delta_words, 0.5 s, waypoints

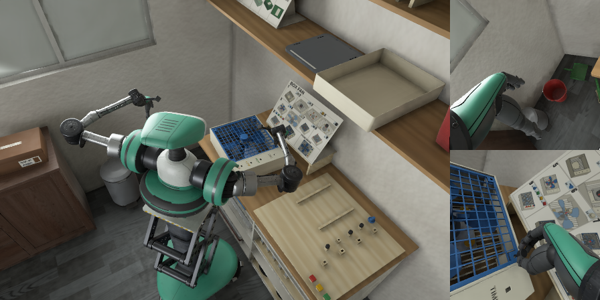R 292 1341 1271, -1 100 2, 36 -1 93, 12, tips 15 32 124, 23 58 125, 6 59 125, -10 43 56, -22 42 51. L -426 1175 1338, 0 100 0, 0 0 -100, 96, tips 15 12 123, 21 -106 124, 4 -106 125, -13 -107 122, -28 -104 102. Base. Camera 2271, 0 74 67, 100 1 0

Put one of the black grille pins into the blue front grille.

R down 6 cw 1 close 12t501508498i500495498m500496498r500500500l501498502 L right 0 tipaway 0 B500500499
